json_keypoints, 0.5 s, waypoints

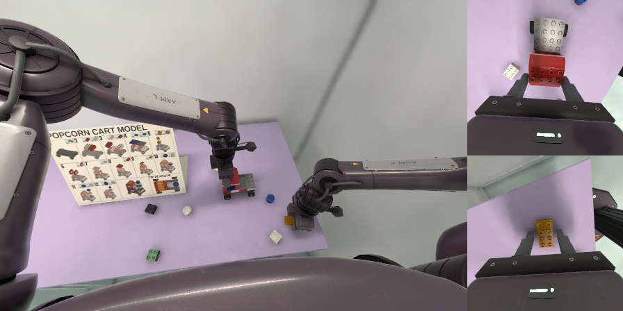R 293 -255 15, 0 0 -100, -97 24 0, 48. L 451 -18 117, 0 0 -100, -100 -2 0, 68. Base. Camera 129 -11 664, 60 -7 -80, -12 -99 0
{"right": {"points": [293.1, -254.5, 135.2, 325.7, -262.9, 15.1, 259.8, -246.7, 15.3]}, "left": {"points": [451.1, -17.7, 237.3, 407.4, -18.6, 117.2, 495.3, -17.0, 117.4]}, "base": [0.0, 0.0, 0.000]}

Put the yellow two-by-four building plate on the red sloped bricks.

{"right": {"points": [292.8, -254.5, 132.6, 310.9, -259.1, 12.6, 274.1, -250.1, 12.7]}, "left": {"points": [451.1, -17.9, 236.5, 404.0, -18.6, 116.4, 498.9, -17.0, 116.6]}, "base": [0.0, 0.1, 0.000]}
